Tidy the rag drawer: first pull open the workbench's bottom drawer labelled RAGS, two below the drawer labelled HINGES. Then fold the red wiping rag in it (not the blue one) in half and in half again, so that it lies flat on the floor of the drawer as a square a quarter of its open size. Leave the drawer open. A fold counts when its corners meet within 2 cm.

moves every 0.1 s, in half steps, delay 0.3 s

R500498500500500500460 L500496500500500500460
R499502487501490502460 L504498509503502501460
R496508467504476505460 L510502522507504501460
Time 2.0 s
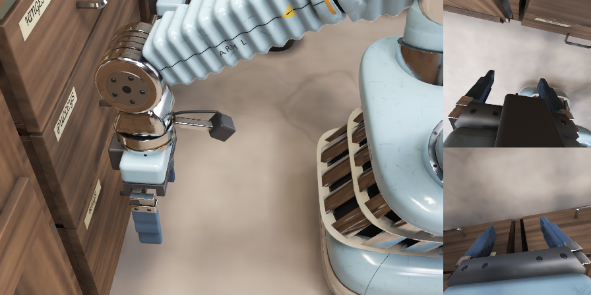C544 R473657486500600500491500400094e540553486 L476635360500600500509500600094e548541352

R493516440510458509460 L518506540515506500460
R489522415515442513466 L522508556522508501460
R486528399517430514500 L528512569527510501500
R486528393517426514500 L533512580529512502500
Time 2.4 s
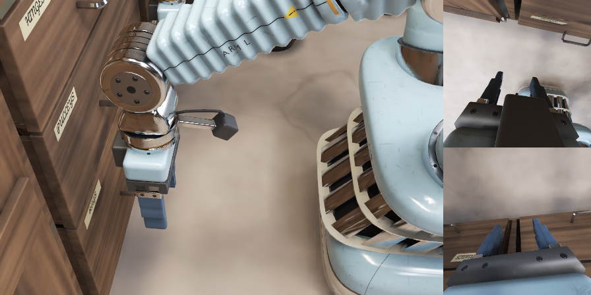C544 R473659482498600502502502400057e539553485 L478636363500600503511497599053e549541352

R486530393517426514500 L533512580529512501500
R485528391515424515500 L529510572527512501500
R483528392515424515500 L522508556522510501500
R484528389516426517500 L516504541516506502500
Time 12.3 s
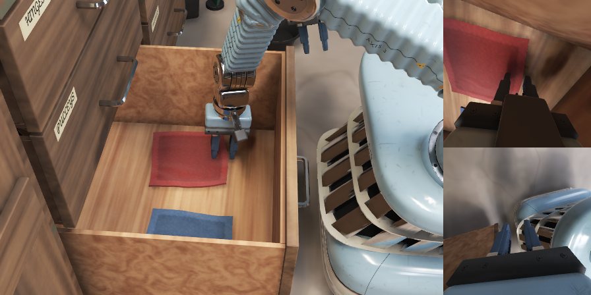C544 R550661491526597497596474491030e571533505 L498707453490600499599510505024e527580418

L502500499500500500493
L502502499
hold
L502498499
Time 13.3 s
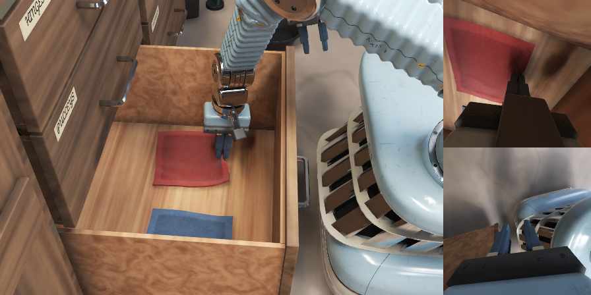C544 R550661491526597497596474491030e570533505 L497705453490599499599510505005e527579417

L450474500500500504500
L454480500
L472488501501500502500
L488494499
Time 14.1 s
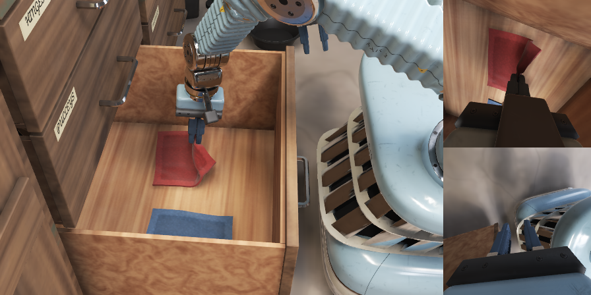C544 R551661491526597497596474491030e571533505 L483694453487599499599513505005e524577410

hold
hold
hold
hold
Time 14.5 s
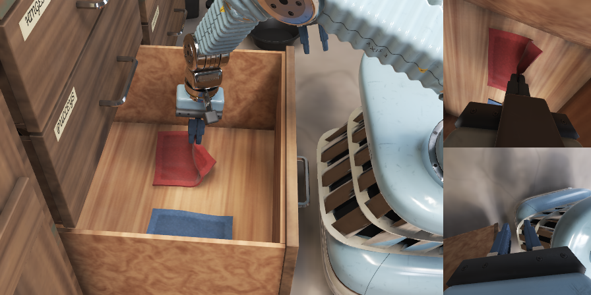C544 R551661491526597497596474491030e570533505 L483694453486599499599514505005e524577410

hold
hold
L478500501500502504500
L455504502499502507500
L443510503499502507500
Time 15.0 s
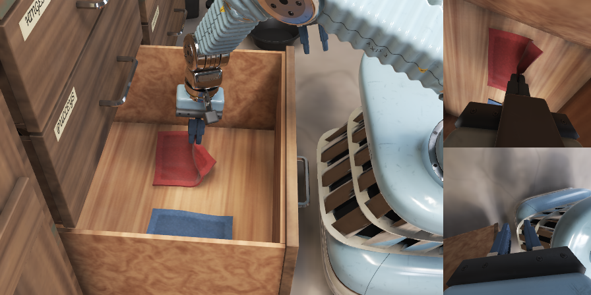C544 R551661491526597497596474491030e570533505 L483694453486599499599514505005e524577410

L443516503501502506500
L448522501501502506500
L457526501501502506500
L466526502
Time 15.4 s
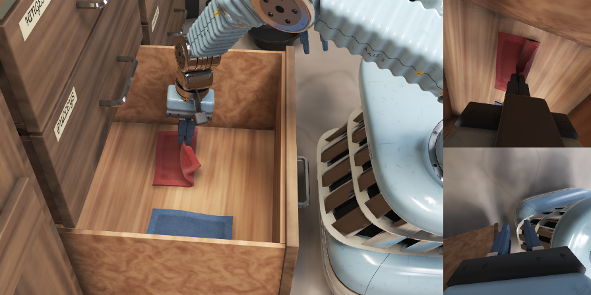C544 R551661491526597497596474491030e571533505 L475695454483599499598517504005e523581411

L470524502502500504517
L480514500
L488504499
hold
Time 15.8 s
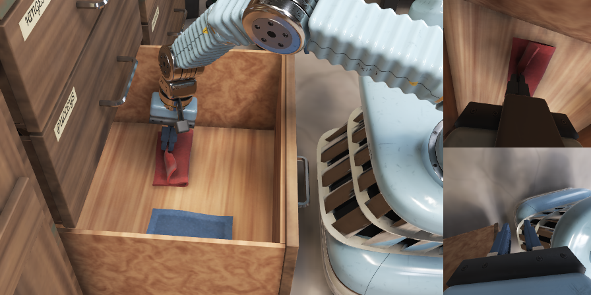C544 R551661491526597497596474491030e571533505 L466701454480598499598520502005e520591411

L496494500500500500510
L494488501
L491480500
L490470498
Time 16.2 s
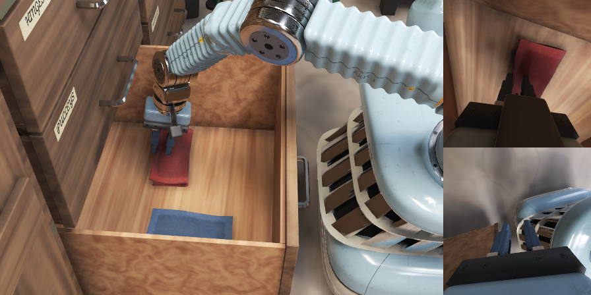C544 R551661491526597497596474491030e571533505 L463703454479598499598521503029e520594411

L490464498500498500500
L506470489505480496500
L525480478510458493503
L541486469515440489500
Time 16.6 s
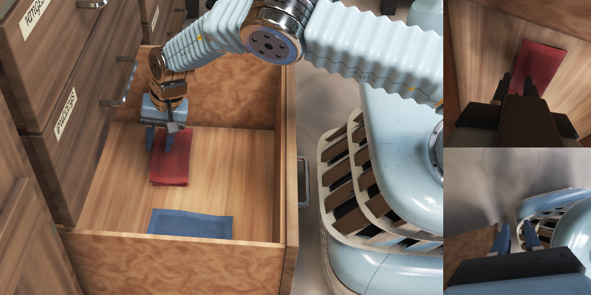C544 R551661491526597497596474491030e571533505 L462700454479598499598521503032e520593411

L544486465516432486500
L541488464517428484500
L535492465517426484500
L527494466518426486500
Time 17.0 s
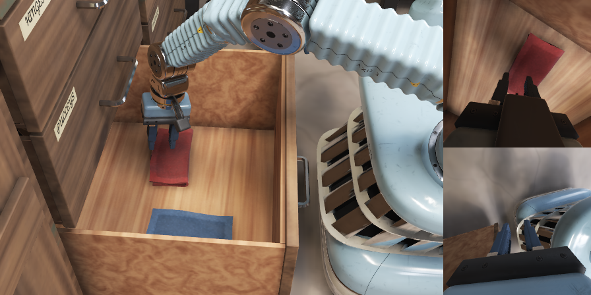C544 R551661491526597497596474491030e571533505 L465696450484599501595516528035e520586408

L516498467518428486500
L505504467519428488500
L495508469519428488500
L487510471519430488500
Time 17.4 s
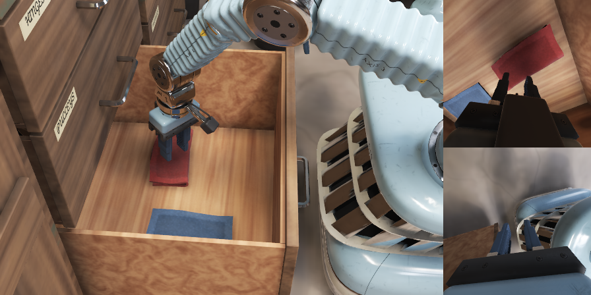C544 R551661491526597497596474491030e571533505 L472695444492599507569500573035e520579402

L483512472516434486500
L487516480512452488500
R500498500 L493518488507470490500
L498512495505486496500
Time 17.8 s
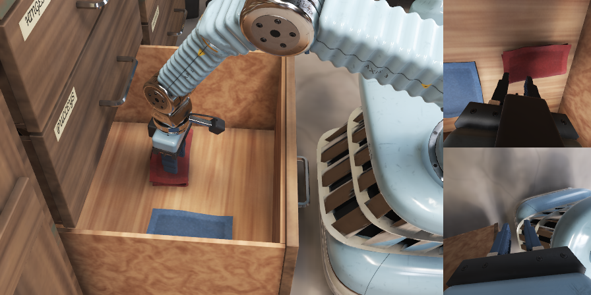C544 R551661491526597497596474491030e571533505 L472696437496599516524485596035e518579395

L499502498502496499500
hold
hold
hold
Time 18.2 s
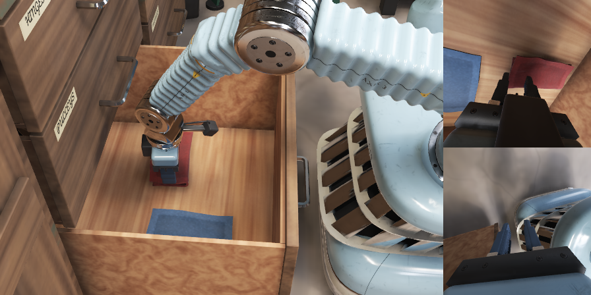C544 R550661491526597497596474491030e570533505 L470700434497598522498478598035e516583391

hold
L501496502
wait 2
L502498499
hold
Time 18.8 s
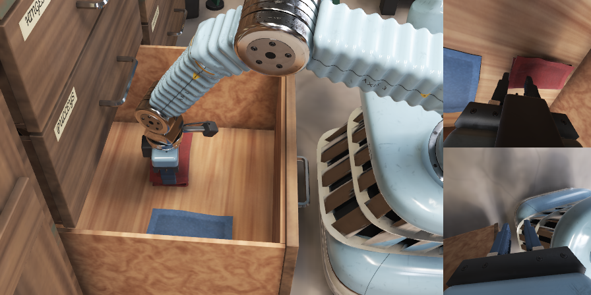C544 R550661491526597497596474491030e570533505 L470700434497598522498478598035e516583391

hold
L500514500499500498500
L500528500500500496500
L502532499
L499522498
L500512500
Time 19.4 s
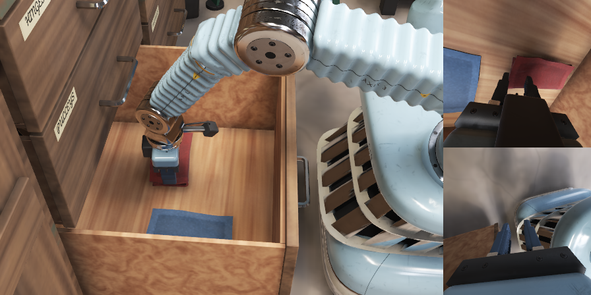C544 R550661491526597497596474491030e570533505 L470701434498598521498478598035e516584391

L500504500500500500493
L500502500
L502502499500500500486
L500502500
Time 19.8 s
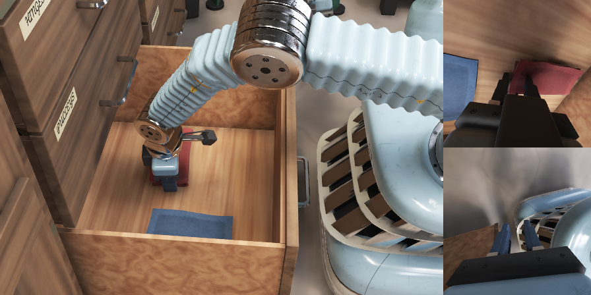C544 R550661491526597497596474491030e570533505 L470706434499598522498478598035e515589392

L500502500500500500490
L500502500500500500490
L503504497500500500494
L502504499500500500494
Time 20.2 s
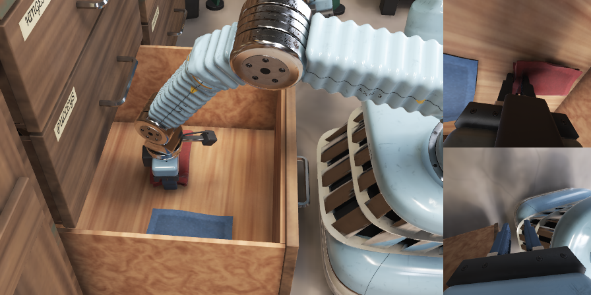C544 R550661491526597497596474491030e570533505 L470707434500598521497479598021e515590392

hold
hold
L503502497
L503494492
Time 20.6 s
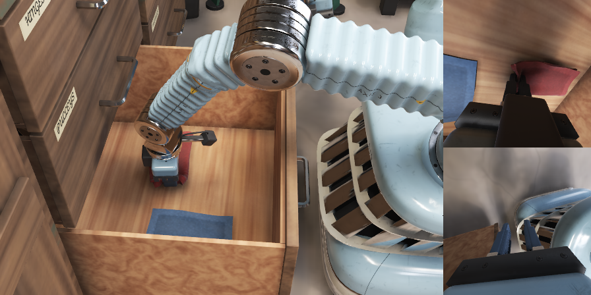C544 R550661491526597497596474491030e570533505 L470707435499598522497478597009e515590391

L503486488
L503480486
L500474489498500501500e501484488
L499468507495500504500
L498460525495500509500
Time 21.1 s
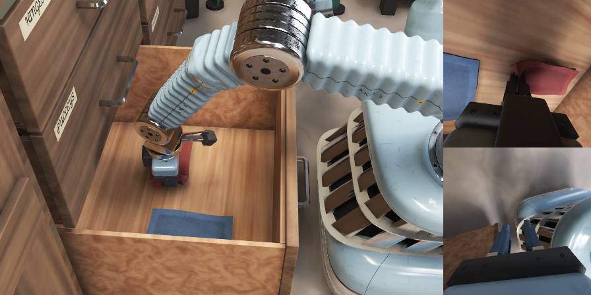C544 R550661491526597497596474491030e570533505 L470706433500598522497478598008e515589391

L500458544493500510500
L501464552491498510500
L498470555491498510500
L498476551493498510500
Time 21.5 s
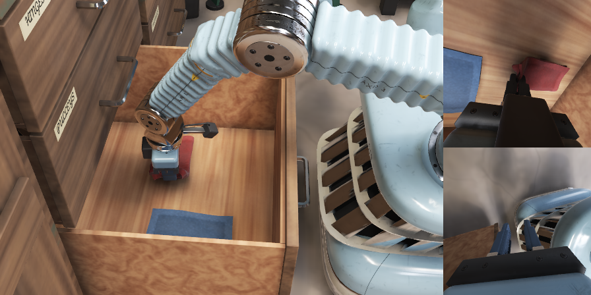C544 R550661491526597497596474491030e570533505 L470700435497598520498480598008e516583392

L499484533
hold
hold
hold
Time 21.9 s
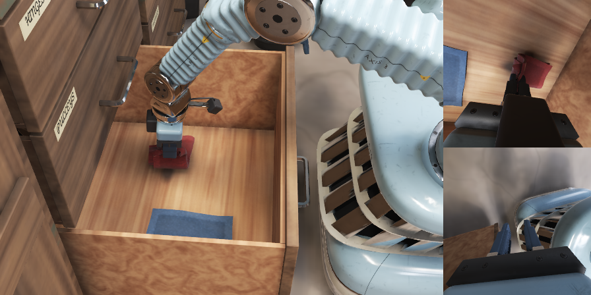C544 R550661491526597497596474491030e570533505 L470694445490598514498485599008e521579404

L504500520503502497500
L506504543505502491500
L507512556506502489500
L506516554509500490500
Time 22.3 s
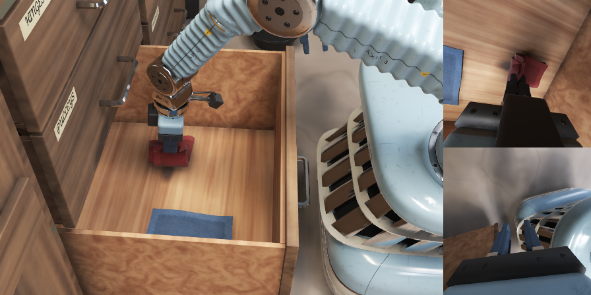C544 R550661491526597497596474491030e570533505 L470694447489598514498486599008e522578406

L506520548508500492500
L503522542505500496500
L503524536503500497500
L502522530503500497514
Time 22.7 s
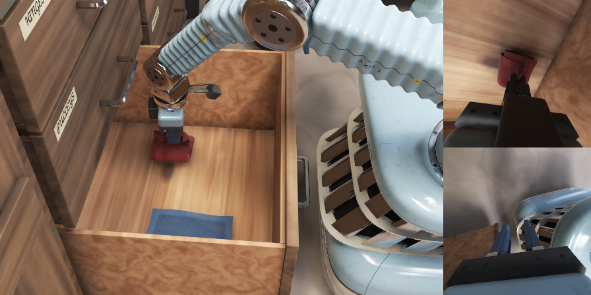C544 R550661491526597497596474491030e570533505 L471697458497598519498481598008e520586408

L500512520
L500502509
L500496504
L500494504501500502510
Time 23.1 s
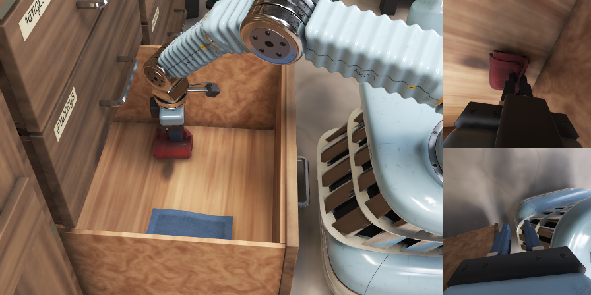C544 R550661491526597497596474491030e570533505 L471702465500598520497480598020e520594412

L501488506
L500480509
L500472511
L500462511500500500534
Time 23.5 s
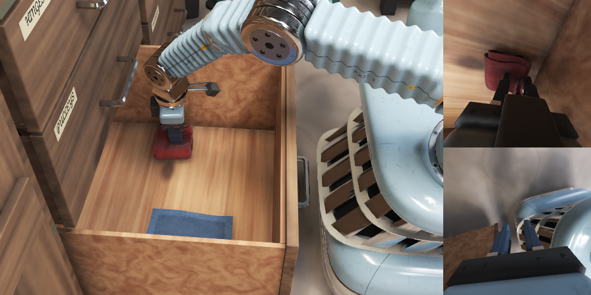C544 R550661491526597497596474491030e570533505 L471702466499598520497480598032e520595413

L504458494493500499500
L505462476487500499500
L504476470480500500500
L506490473480500500500
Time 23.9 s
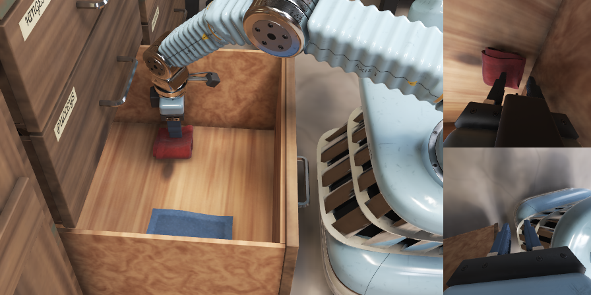C544 R550661491526597497596474491030e570533505 L471696468499598520497480598053e521592414

L504496485487500499500
hold
hold
hold
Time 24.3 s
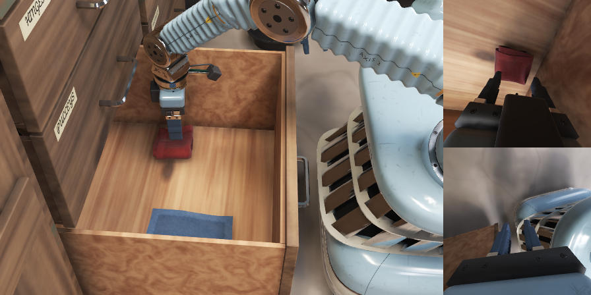C544 R550661491526597497596474491030e570533505 L472693462499600507497493600066e524588417

L505518498496502500490
L507538495489500500500
L507546495488500499500
L505538496
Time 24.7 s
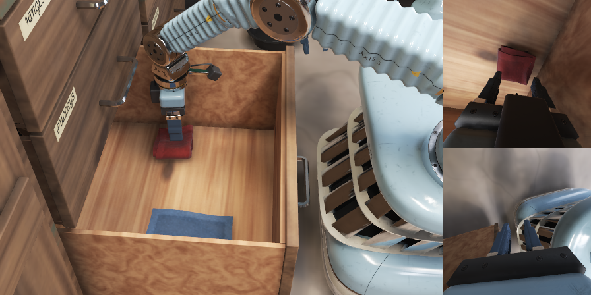C544 R550661491526597497596474491030e570533505 L472693462500600506497494600065e524588417

L503534497498500501500
L502528499
L500516500
hold
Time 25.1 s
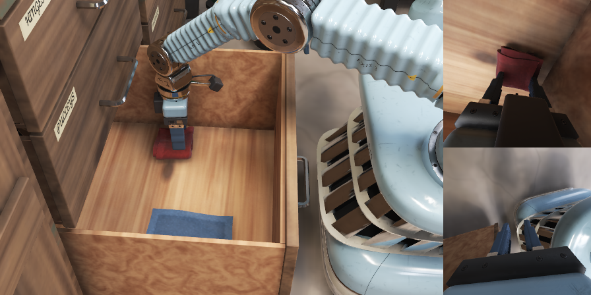C544 R550661491526597497596474491030e570533505 L473702461500600500498500600056e524595421

hold
L502474499
L505442496500500500525
L512402488498502501500
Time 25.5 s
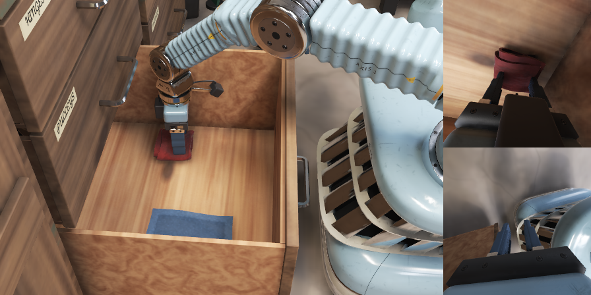C544 R550661491526597497596474491030e570533505 L473705461500600500497500600056e524598421

L523380479495504504500
L534370468492506506500
L543370459490508507500
L546370456490508507500
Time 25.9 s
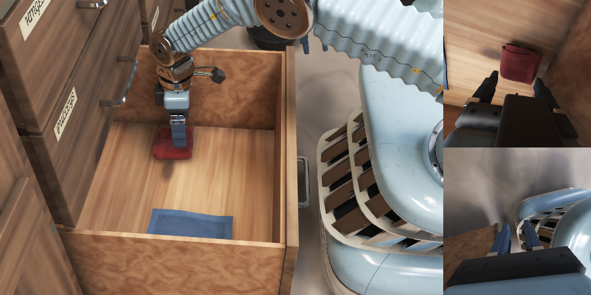C544 R550661491526597497596474491030e570533505 L475692460499600499498501600081e525589420

L548370455490508507500
L546372456490508507500
L545380458490506507500
L538402466491506504500
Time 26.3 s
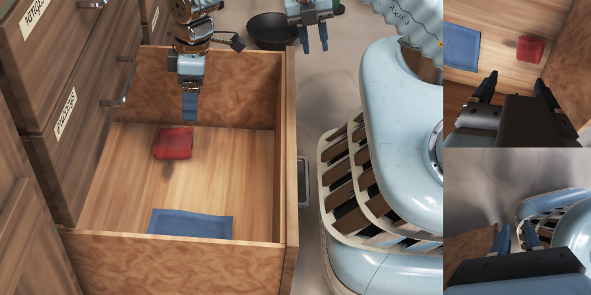C544 R550661491526597497596474491030e570533505 L483666452493600494503507600081e535562416

L528428475493504503500
L514460487
hold
L501496497
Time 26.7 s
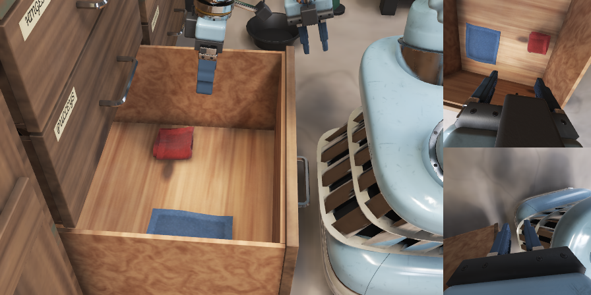C544 R550661491526597497596474491030e570533505 L491645445489599488507513599081e548544408

hold
hold
hold
hold
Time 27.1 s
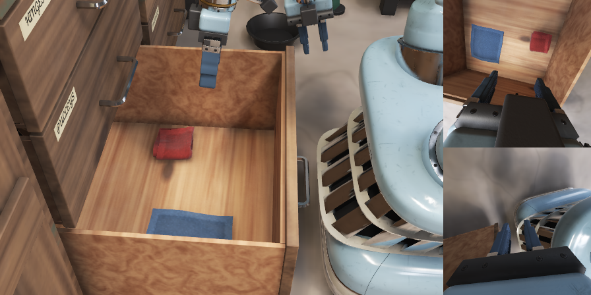C544 R550661491526597497596474491030e570533505 L492642443488598487508514599081e550541407

hold
hold
hold
hold
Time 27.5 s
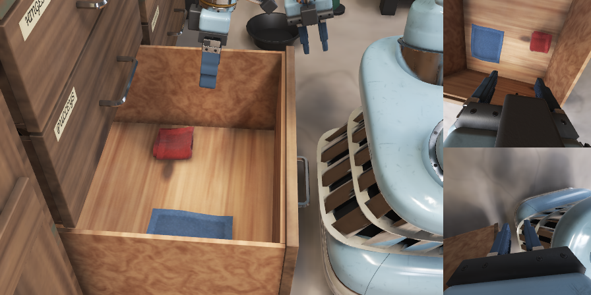C544 R550661491526597497596474491030e570533505 L492642443488598487508514599081e550541407

hold
hold
hold
hold
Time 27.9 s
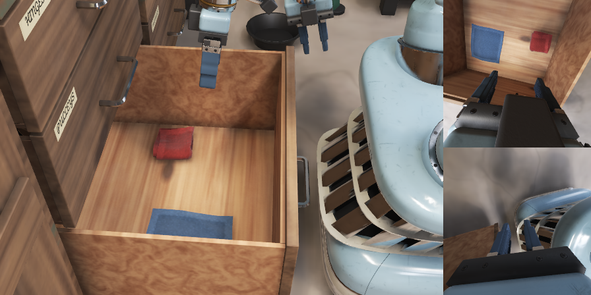C544 R550661491526597497596474491030e570533505 L492642443488598487508514599081e550541407

done
